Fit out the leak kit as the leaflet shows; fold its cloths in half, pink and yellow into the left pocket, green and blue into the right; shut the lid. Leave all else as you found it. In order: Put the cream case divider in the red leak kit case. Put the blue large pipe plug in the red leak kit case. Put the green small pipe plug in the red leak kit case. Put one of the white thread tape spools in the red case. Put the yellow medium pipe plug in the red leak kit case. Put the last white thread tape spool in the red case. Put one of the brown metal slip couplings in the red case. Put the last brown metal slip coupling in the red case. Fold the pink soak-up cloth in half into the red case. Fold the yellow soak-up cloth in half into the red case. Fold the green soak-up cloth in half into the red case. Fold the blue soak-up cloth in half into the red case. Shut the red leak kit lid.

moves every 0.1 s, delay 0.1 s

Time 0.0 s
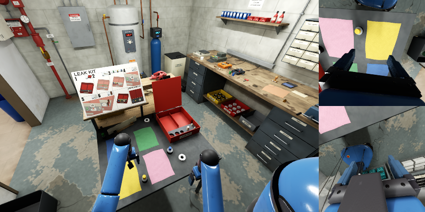C540 R555694323500600500596500528094e549660247 L457693345500600500404500472094e450650267 E484539

hold
E506510
E522535
E541566
E554587
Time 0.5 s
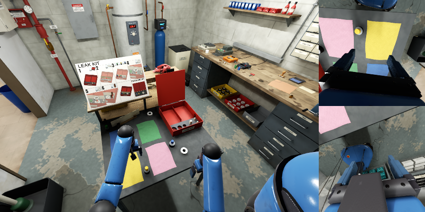C544 R560692321500600500597500523094e550659246 L463692348500600500403500477094e452648270 E486544

E555589
E542568
hold
hold
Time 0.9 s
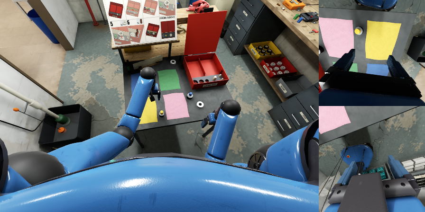C564 R578685310500600500600500502094e552652239 L489685358500600500400500499094e462642284 E499564

hold
hold
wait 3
B502498498
B507491492
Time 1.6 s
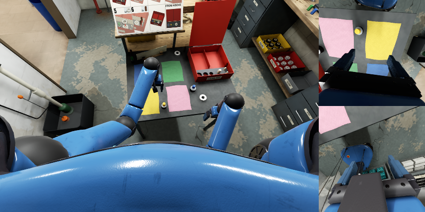C566 R580684309500600500600500500094e552651239 L492684359500600500400500501094e463641286 E500566

B515480484
B522471476
B527464470
B529460467
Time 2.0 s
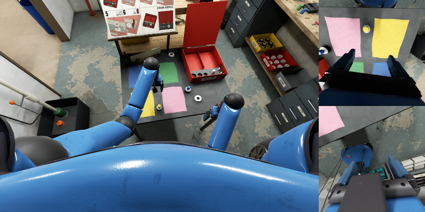C566 R581684310501600501600499500094e555651241 L493684359501600500400501501094e465641287 E500566

B530458466
B529460467
R498498497 L498498497 B526465470
B521472476
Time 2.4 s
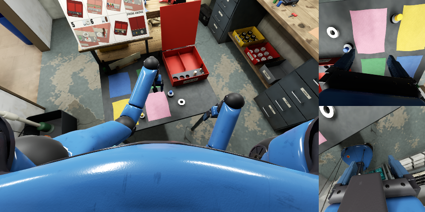C566 R579685309500600500600500500094e551651238 L491685358500600500400500501094e462641285 E500566

B515481483
B507491491
B504498496
B507501496
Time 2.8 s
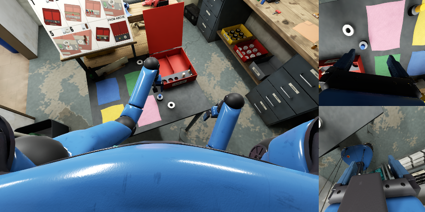C566 R579685309500600500600500500094e551651238 L491685358499600499400499501094e461641285 E500566

B513503492
B519503488
B524503485
B529503482
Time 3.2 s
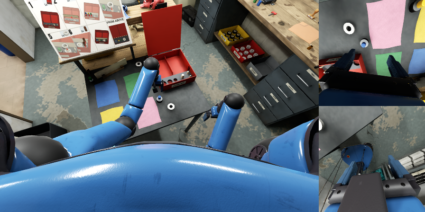C566 R580684310500600501600500500094e553651241 L492684360500600500400500501094e464641288 E500566

B532503479
B534504478
B534505478
B534504477
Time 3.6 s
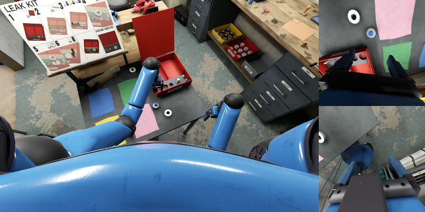C566 R580685309500600500600500500094e552651239 L492684358500600500400500501094e463641285 E500566

B533504478
B530504480
B527503483
B523502486
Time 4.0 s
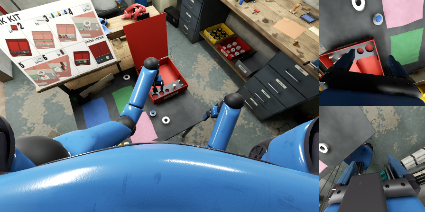C566 R580684309500600500600500500094e552651238 L492684358500600500400500501094e463641285 E500566

B517502489
B510502492
hold
hold
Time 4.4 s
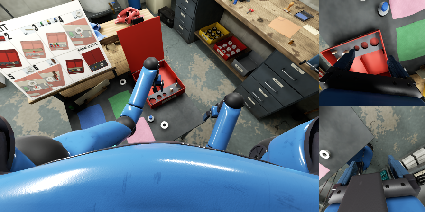C566 R580685309500600500600500500094e552651238 L492685358500600500400500501094e463641285 E500566

hold
hold
hold
hold
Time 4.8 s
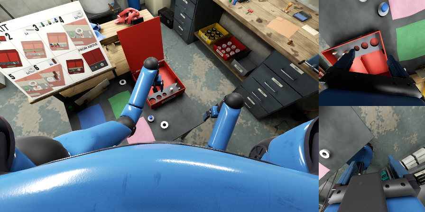C566 R580684310500600500600500500094e552651240 L492684359500600500400500501094e463641287 E500566

E507499
E529494
E559487
E583481
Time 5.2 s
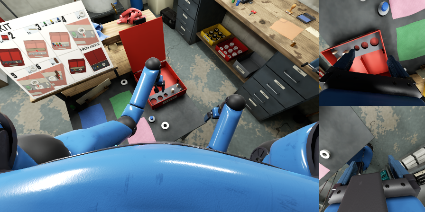C566 R582685306500600500600500496094e553651237 L496685359500600500400500504094e465641287 E502565

E588480
E571484
hold
hold
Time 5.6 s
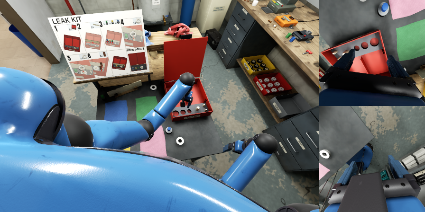C561 R602686273500600500592500462094e551653218 L540686352500600500408500538094e485642295 E522561

hold
hold
hold
hold
hold
